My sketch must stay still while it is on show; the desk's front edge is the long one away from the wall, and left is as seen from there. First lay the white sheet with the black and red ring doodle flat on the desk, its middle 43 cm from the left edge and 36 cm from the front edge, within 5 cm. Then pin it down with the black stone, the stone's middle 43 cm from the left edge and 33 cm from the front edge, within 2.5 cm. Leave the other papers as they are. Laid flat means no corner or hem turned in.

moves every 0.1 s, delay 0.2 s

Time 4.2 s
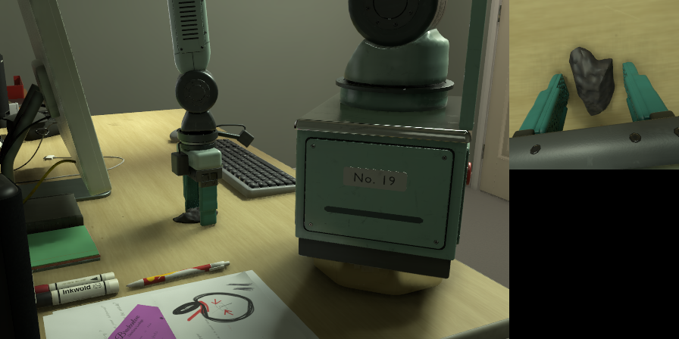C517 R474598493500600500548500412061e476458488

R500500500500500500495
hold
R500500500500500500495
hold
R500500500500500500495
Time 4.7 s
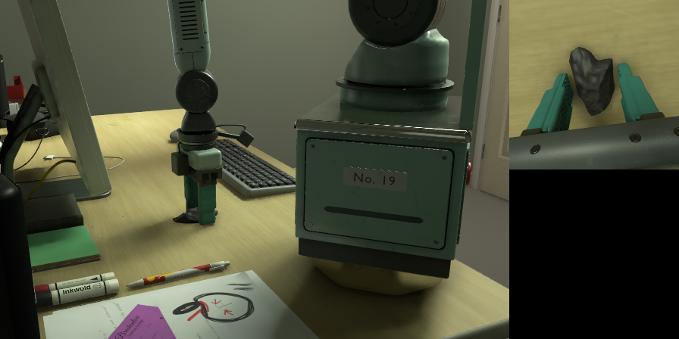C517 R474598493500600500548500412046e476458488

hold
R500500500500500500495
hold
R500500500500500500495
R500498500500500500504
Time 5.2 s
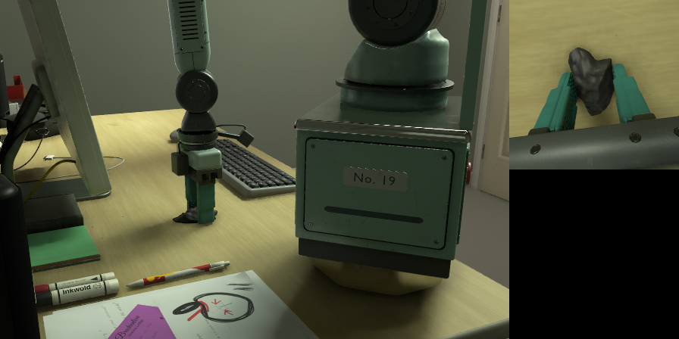C517 R474598493500600500548500412041e476458488

R500495500
R503491501
R508488503
R515488506
R523490510
R529494511
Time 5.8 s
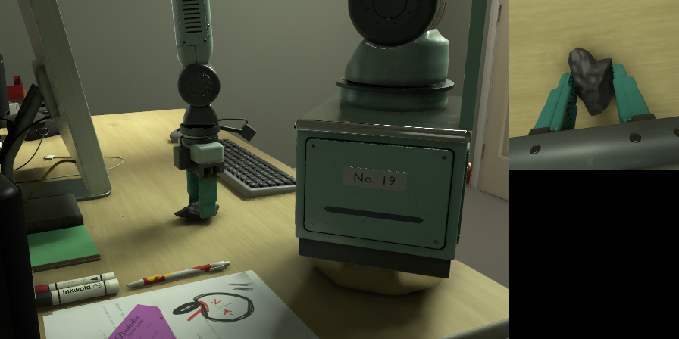C517 R476594493500600500548500412041e480453489

R530497512
R525499510
R518500507
R511500504
hold
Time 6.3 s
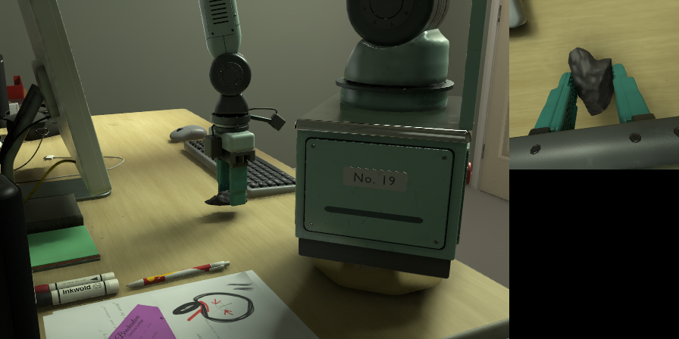C517 R489592499500600500548500412041e483452493

hold
hold
R500503501
R500508501
R500512500
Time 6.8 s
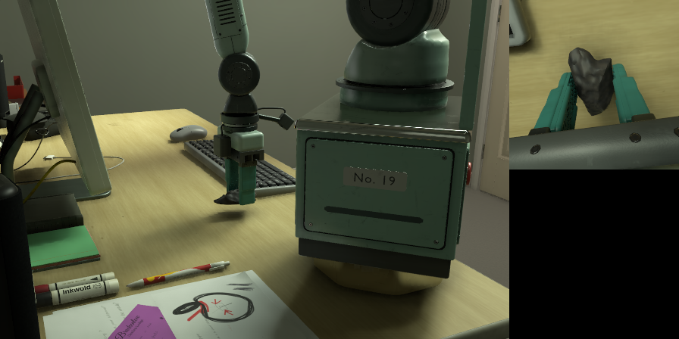C517 R492592500500600500548500412041e483453494

R500513500
R500510500
R499506500500500500519
R500502500
hold
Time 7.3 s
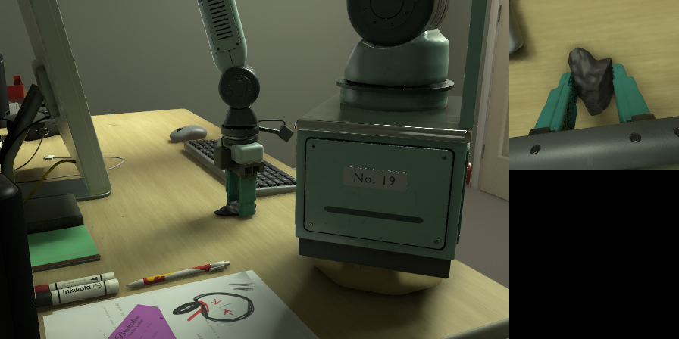C517 R492598500500600500548500412041e479459494

hold
hold
hold
R500494500
R499486499500500500529
R495478495
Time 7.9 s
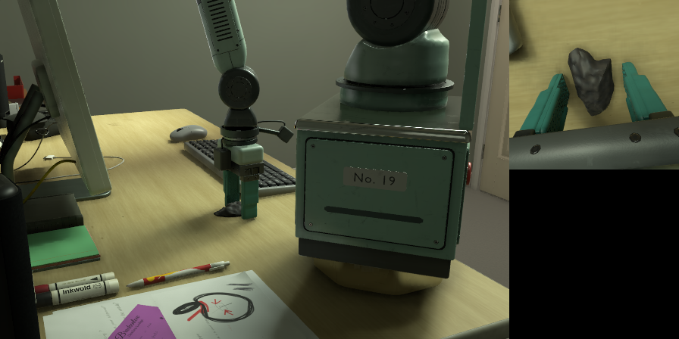C517 R492597500500600500548500412060e479458494

R489475490500500500534
R481477481
R475483471500501500500
R474488463
R475490458500501500500
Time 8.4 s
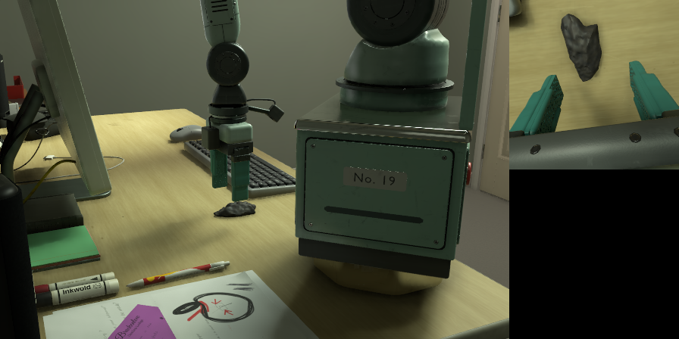C517 R484586492500600500547500412088e485445486

R479491454
R484491451
R489491451
R492491450500501500500
R496491449
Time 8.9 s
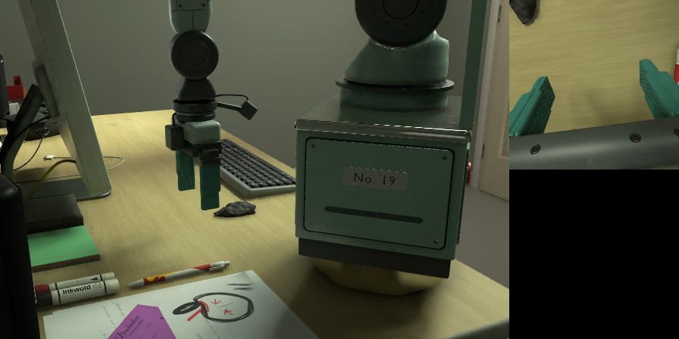C517 R474580466500600500546500411094e482440464

R500491448499501500500
R504491450
R507491449
R511491450500501500500
R515491452
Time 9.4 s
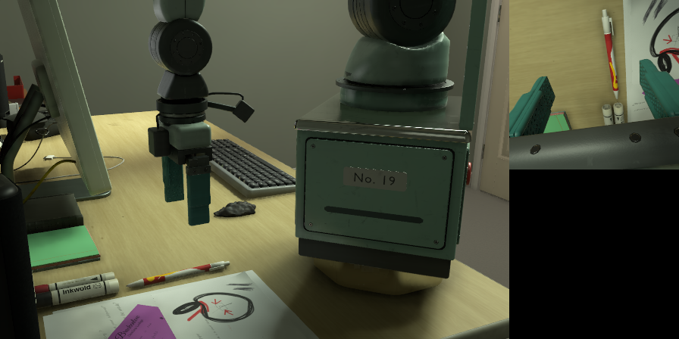C517 R475575438500600500545500411094e487436442

R519491453
R521491453
R522492456499501500500
R522492461
R517494472
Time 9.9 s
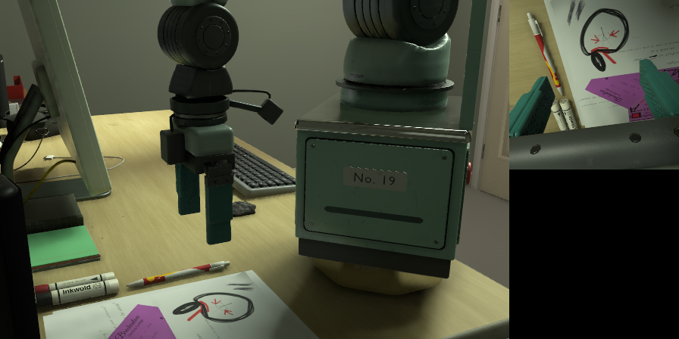C517 R485570413500600500543500410094e500432423

R511496482
R505498491
hold
R500500500
hold
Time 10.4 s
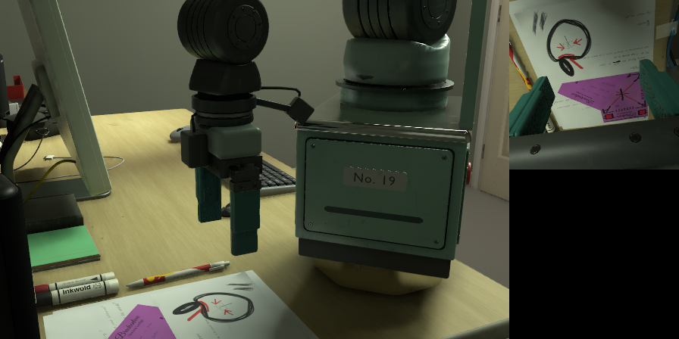C517 R491568404500600500543500410094e506431418

R500501500
R500506501
R500513501
R500523501
R500532501500501500500
R501538502
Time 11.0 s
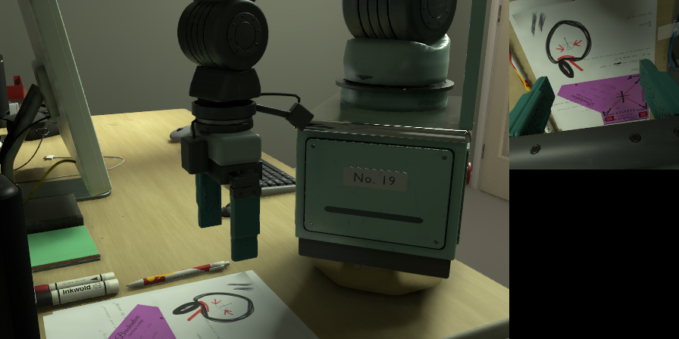C517 R491572404500600500543500410094e502435414

R501539502
R501537502
R500531502
R500522501
R500516501
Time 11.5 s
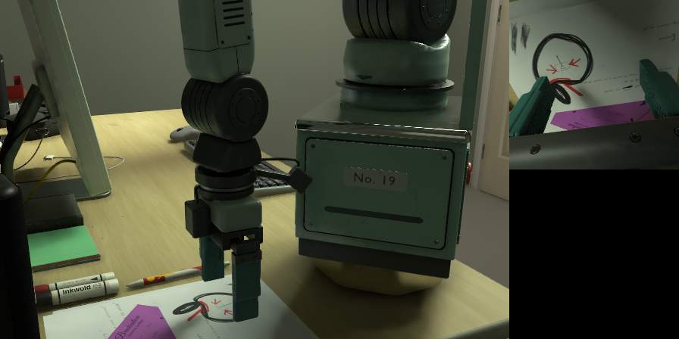C517 R491593406500600500542500409094e489454405

R500509500
R500504500
hold
hold
hold
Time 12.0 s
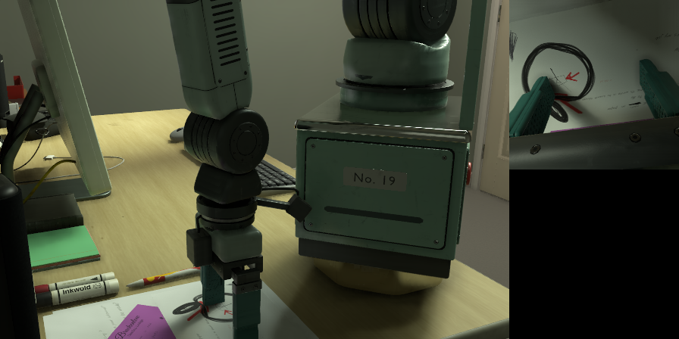C517 R491598406500600500542500409094e487458403

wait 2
R500503500500500500490
R500503500500500500490
R500503500500501500490
hold
R500503500500500500490
hold
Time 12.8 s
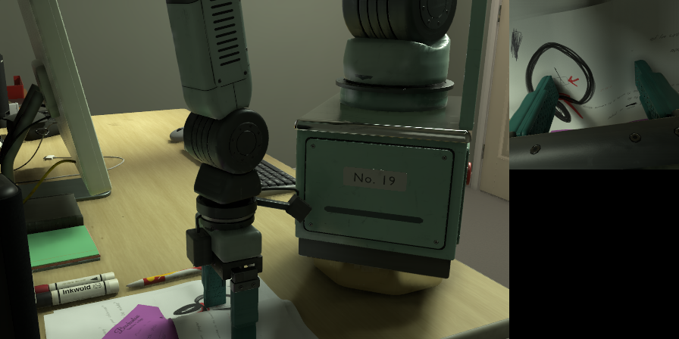C517 R491598406500600500541500409084e487458403

R501503500500500500497
hold
R501502501500500500492
R500500501
R500497500500500499490
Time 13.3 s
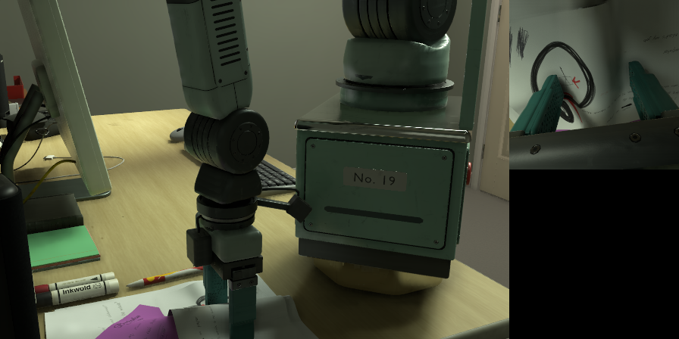C517 R491598406499600500542500409065e488458403

R501492500500500499490
R500489500500500500494
R500487500
R500485500501500500494
R500482500
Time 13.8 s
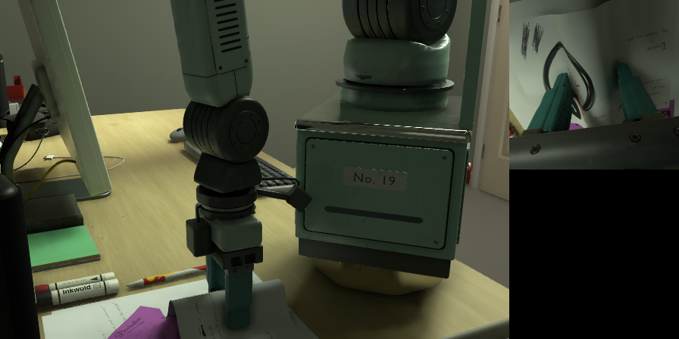C517 R491594406500600500542500409050e489453405

R500481500500500500500
R500480500
R500478500
R500475500
R500476500
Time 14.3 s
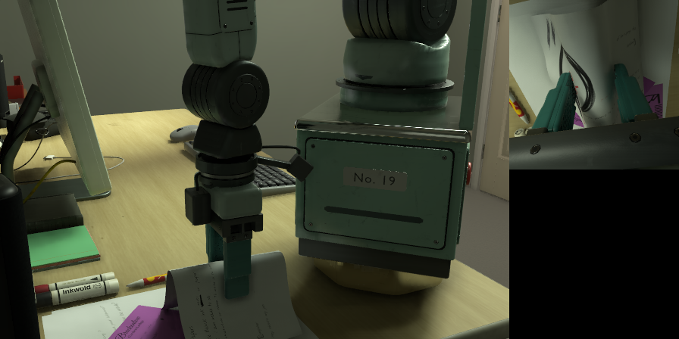C517 R491583406500600500542500409044e496443410

R500481500
R500487500
hold
hold
hold
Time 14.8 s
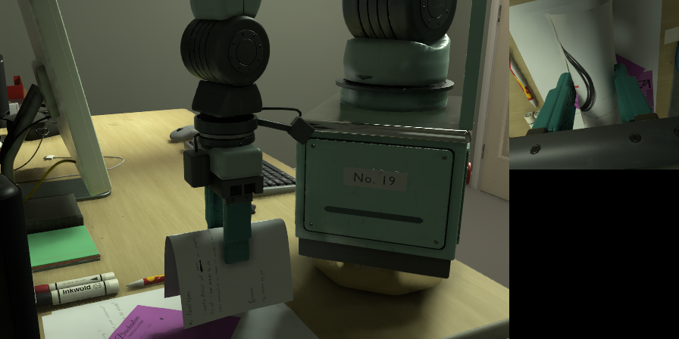C517 R491574406500600500542500409044e502435415

hold
R495500505
R489500512500499500500
R482500522500498500500
R477500532500497500500
R476500539500497500500
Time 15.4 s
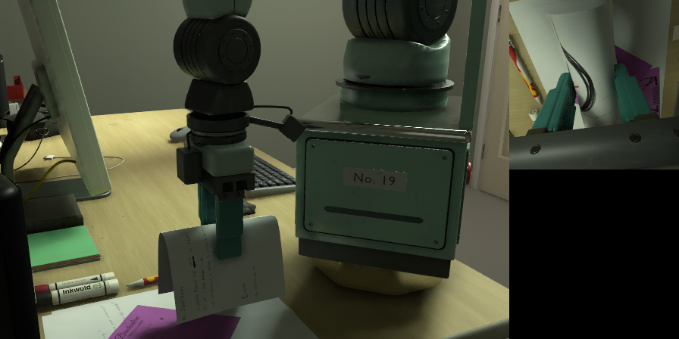C517 R487574411500600500543500410044e498435419

R478500543500497500500
R480500547500496500500
R483501548500496500500
R486501550501497500500
R489500549501497500500
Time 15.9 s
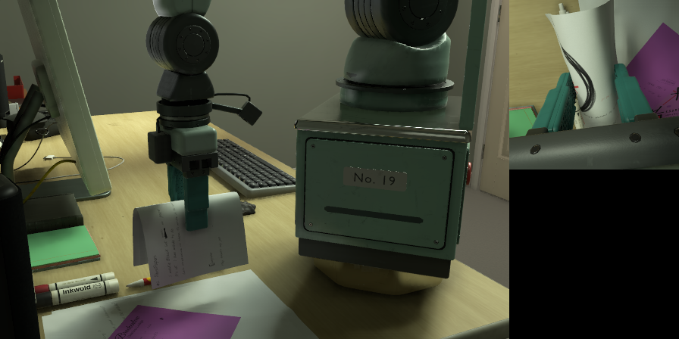C517 R475574434500600499549499413044e488435440

R491500548500497500500
R491500549500497500500
R492500547500497500500
R493501543501497500500
R494503537501497501500
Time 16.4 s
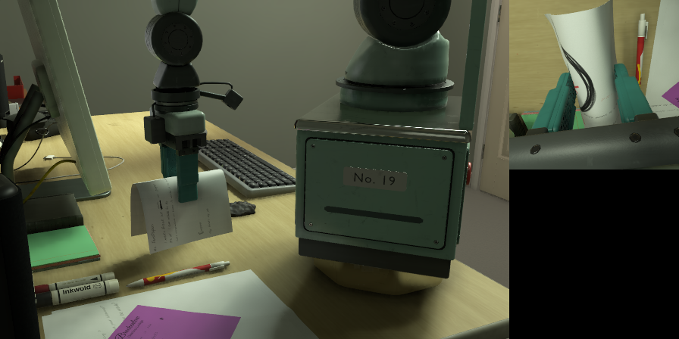C517 R470575461501600499554499416044e487436463

R495505530500498500506
R496511520500499500500
R498519513500499500515
R499524506
R500525502501500500509
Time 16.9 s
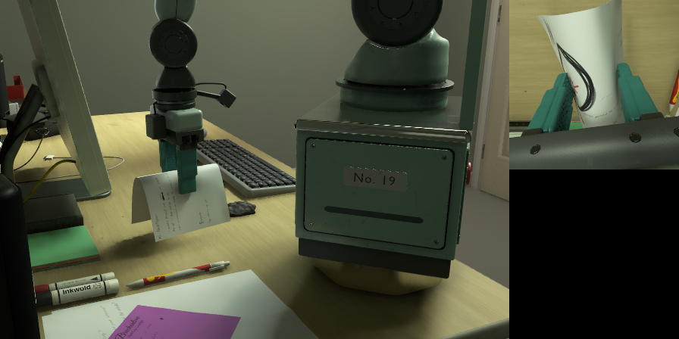C517 R467580475500600500557499418060e484441475

R500524500
R500522499500500501508
R500521499
R500518500500501500511
R500514500
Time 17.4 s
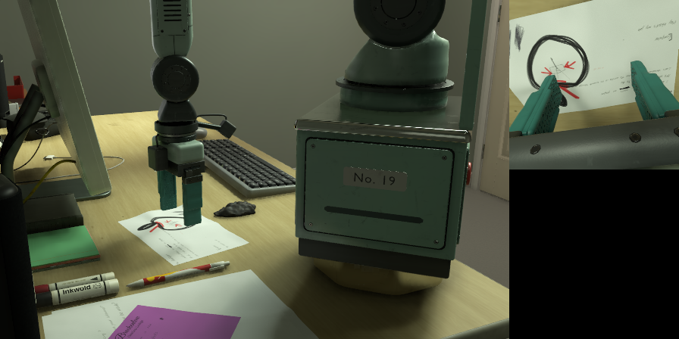C517 R467593475500600500557500418077e474453473

R500510500500500500506
R500506500
R500504500
hold
hold
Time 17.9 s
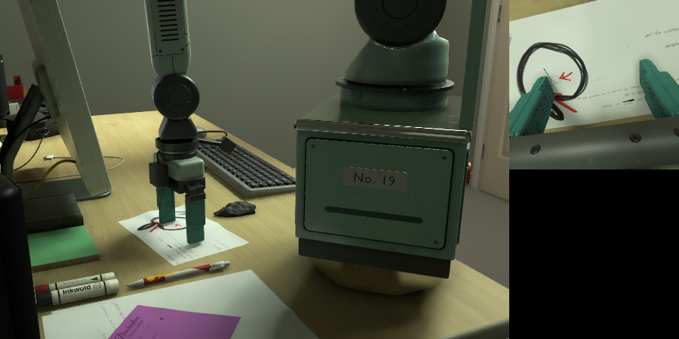C517 R467598475500600500557500418094e471458472

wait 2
R500495500500501500500
R501490502500502500491
R506485506500504500500
R512482512500505500485
R520483520500504500500
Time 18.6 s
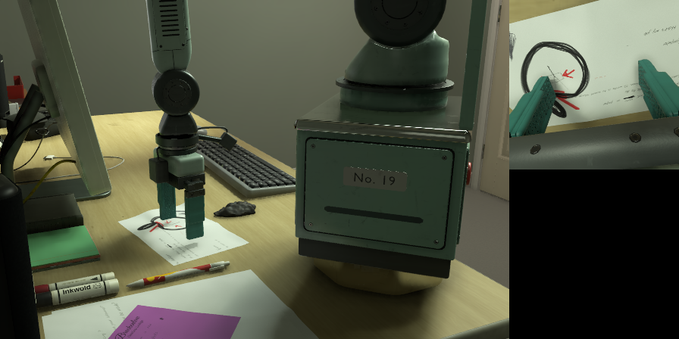C517 R468594476500600500554500416085e473454473

R527488526500503500489
R530491530500503500500
R532492533500503500500
R530494531500503500500
R527494528
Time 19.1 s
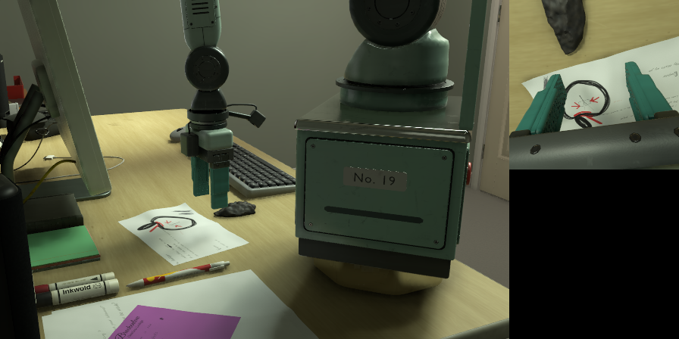C517 R482587491500600500548500412066e483447486

R521495521500501499500
R512497512500501500500
R506499506
R502500502
hold
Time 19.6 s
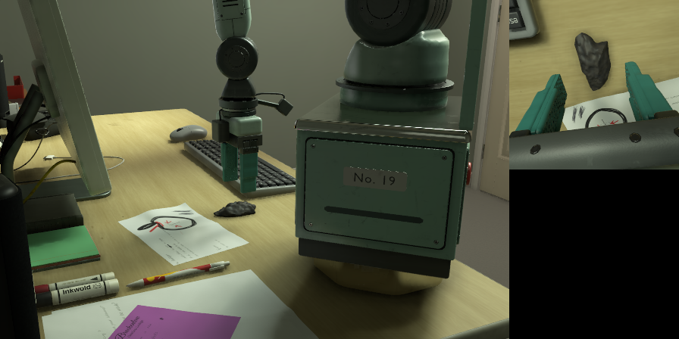C517 R492585500500600500546500411066e490445495

hold
R500504500
R500510499500499500500
R500517499500498500500
R500521499500498499500
R500521499500498500500e479523496
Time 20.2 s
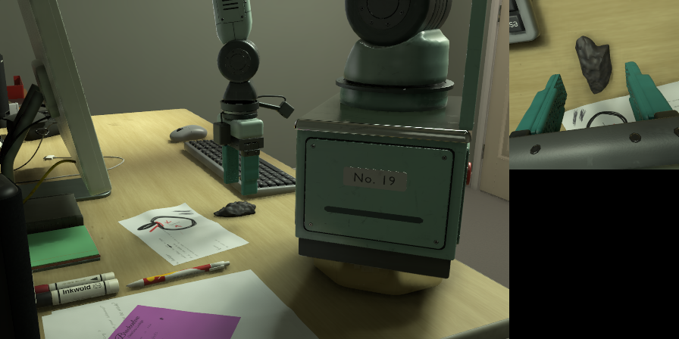C517 R492588500500600500547500412066e486449495

R500518500
R500513500
R500508500
R500503500
hold
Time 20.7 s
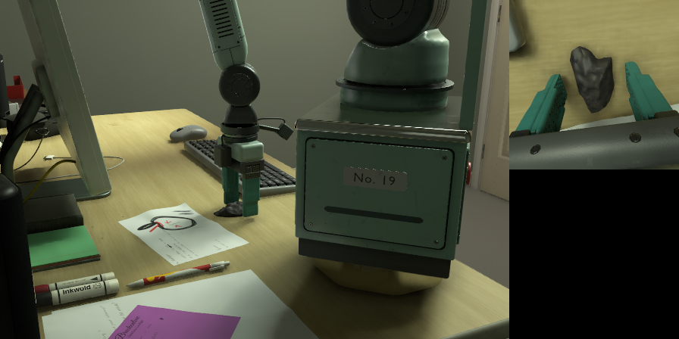C517 R492598500500600500549500413066e479459495

hold
R500500500500500500495
hold
R500500500500500500495
R500500500500500500495
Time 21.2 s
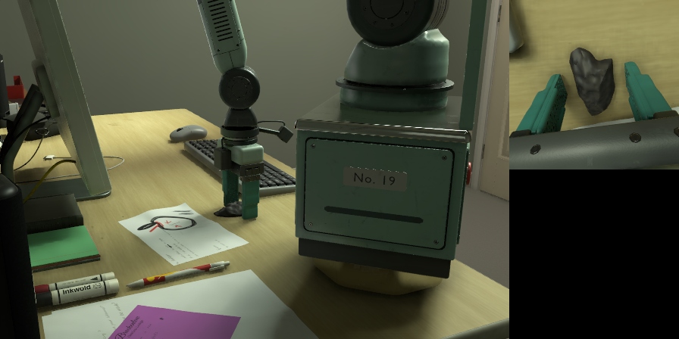C517 R492598500500600500549500413061e479459495

hold
R500500500500500499495
hold
R500500500500500500495
hold
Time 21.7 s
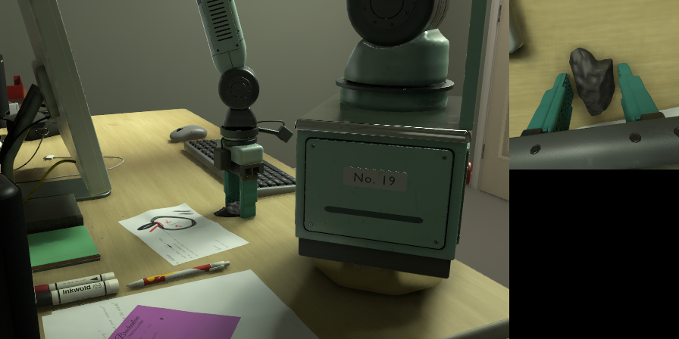C517 R492598500501600500549500413051e479459494

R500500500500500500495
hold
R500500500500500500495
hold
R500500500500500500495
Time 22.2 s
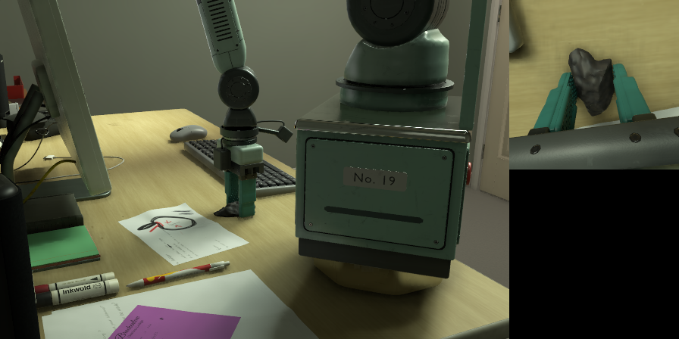C517 R492598500500600500549500413041e479459495

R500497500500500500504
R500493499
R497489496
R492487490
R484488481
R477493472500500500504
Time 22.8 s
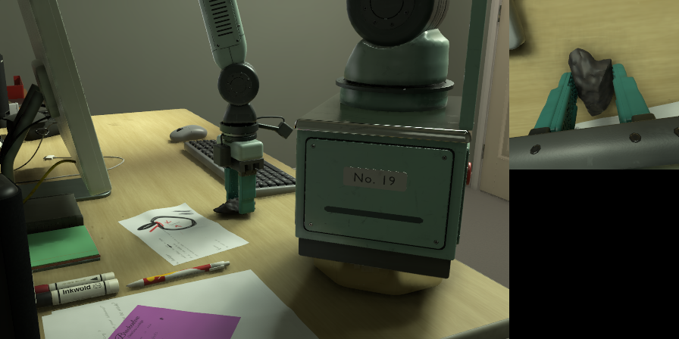C517 R491595499500600500549500413042e481454492

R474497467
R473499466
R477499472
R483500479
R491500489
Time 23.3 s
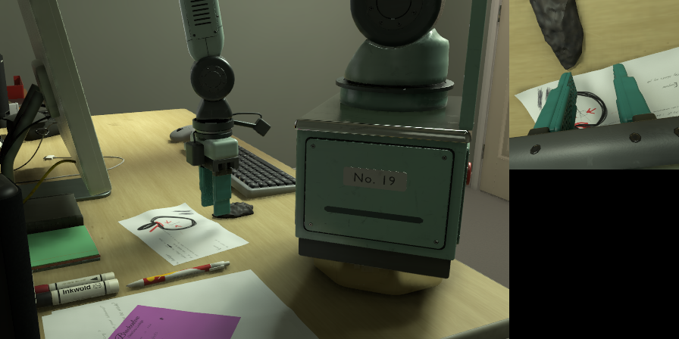C517 R478592483500600500549500413042e476452477

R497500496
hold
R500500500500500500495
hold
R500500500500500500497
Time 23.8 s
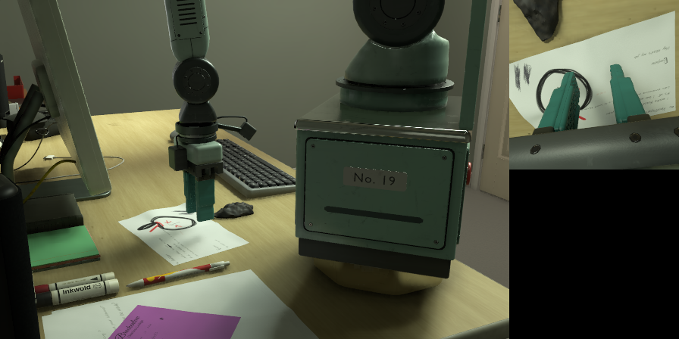C517 R475592479500600500549500413036e475451475

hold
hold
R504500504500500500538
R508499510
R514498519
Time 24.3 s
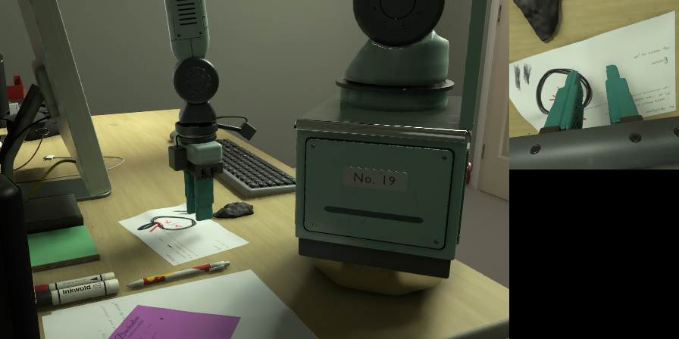C517 R476592480500600500549500413029e476451475

R520498526
R524498530500499500500
R524499531
R521503527
R516508519
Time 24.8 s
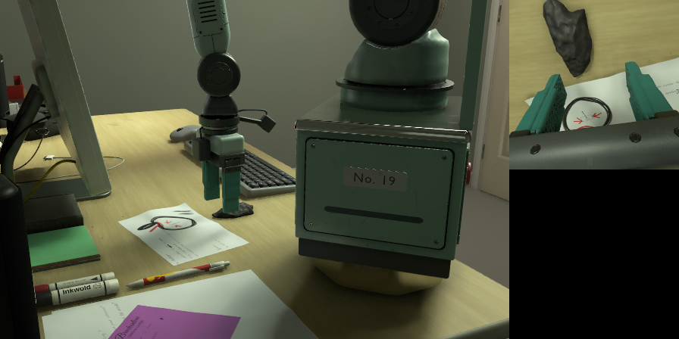C517 R486591494500600500550500413066e481451488

R509513511
R503516504
R500513501
R500508500
R500504500
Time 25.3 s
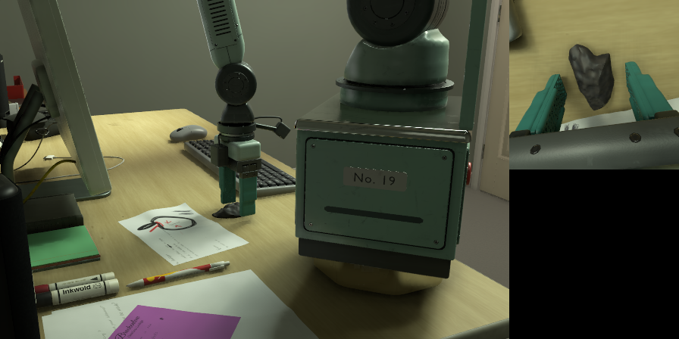C517 R491597499500600500550500413066e479458493

hold
hold
hold
R500500500500500500495
hold
R500500500500500500495
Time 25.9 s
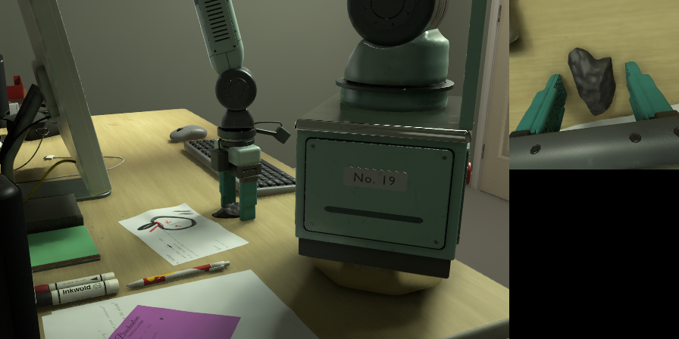C517 R491598499500600500550500413062e478459493

hold
R500500500500500500495
hold
R500500500500500500495
hold
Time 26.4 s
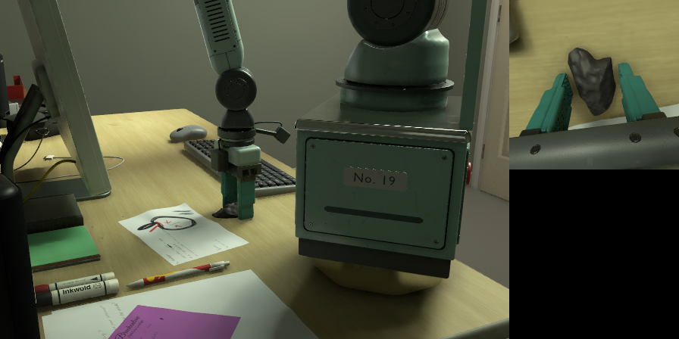C517 R491598499500600500550500413052e478459493

R500500500500500500495
hold
R500500500500500500495
hold
hold
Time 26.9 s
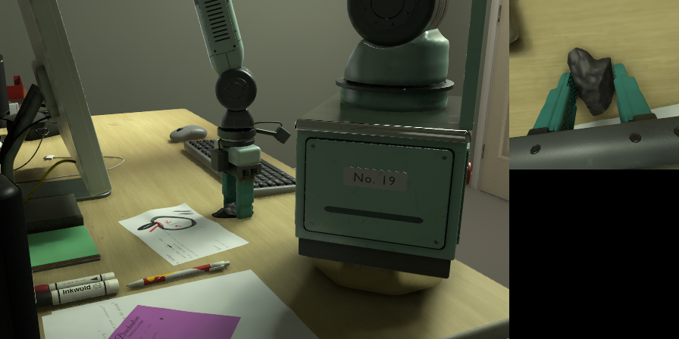C517 R491598499500600500550500413041e478459493

hold
R500498500500500500495
R499494499
R497489496500500500504
R493486491
R486487483
R478492474
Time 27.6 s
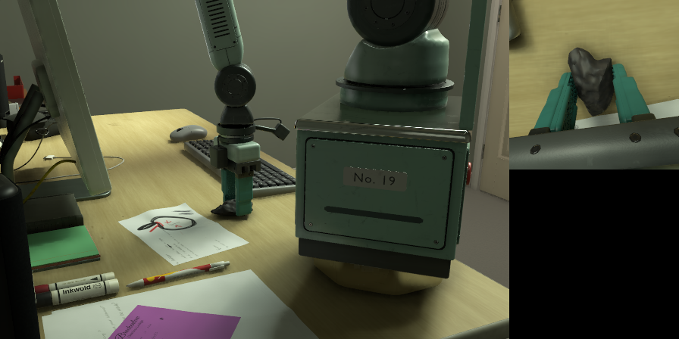C517 R490595498500600500550500413041e480455491

R475497468
R474499467
R478499473
R485499481
R491500489
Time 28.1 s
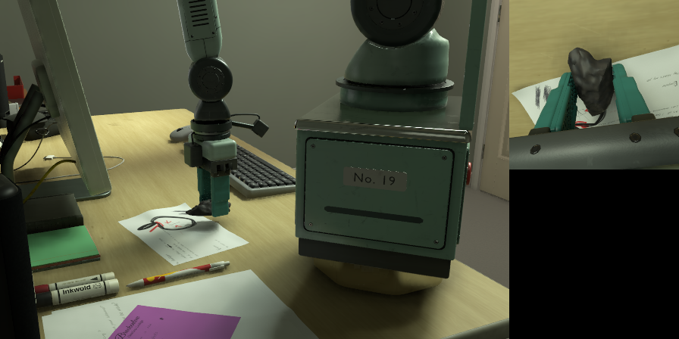C517 R478592483500600500550500413041e476452477

hold
hold
hold
hold
R500503500
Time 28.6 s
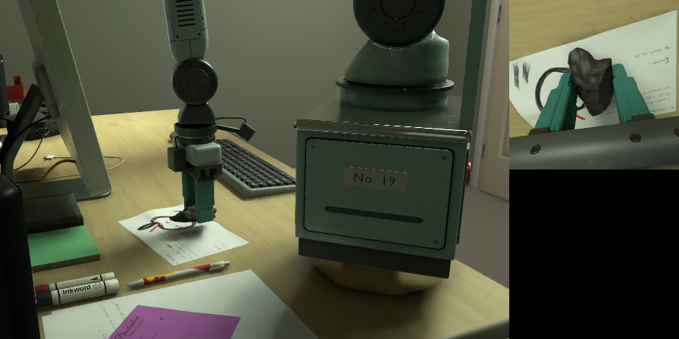C517 R475592479500600500550500413041e475452475

R500508500
R500511500
R500513500
R500510501
R500506500500500500519
hold
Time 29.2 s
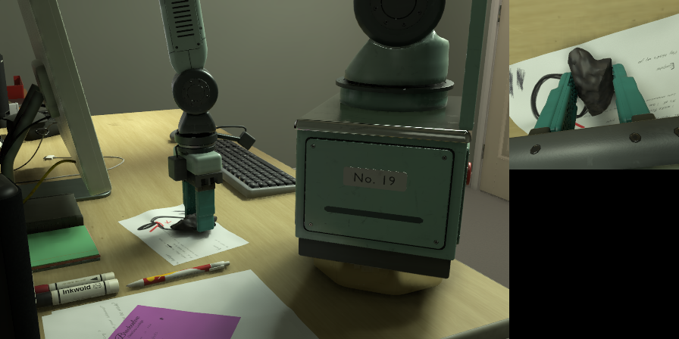C517 R475597479500600500550500413041e471458474

hold
hold
hold
hold
R500494500
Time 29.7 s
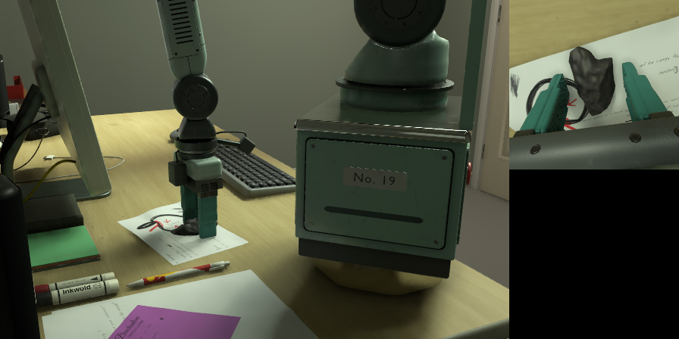C517 R475598479500600500550500413060e471458474

R500485500
R500473500
R500463501
R500457501
R500458500
R500467500
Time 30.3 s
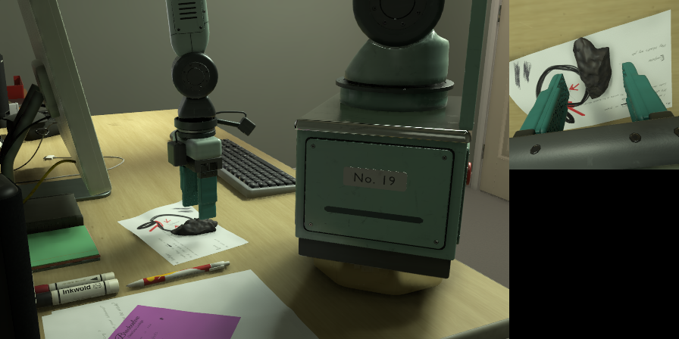C517 R475585479500600500550500413060e483443476

R500480500
R500491500
hold
R500500500
hold
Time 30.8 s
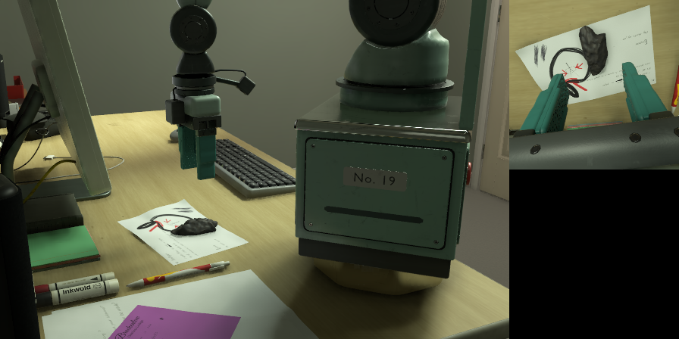C517 R475572479500600500550500413060e493434477

hold
hold
hold
hold
hold
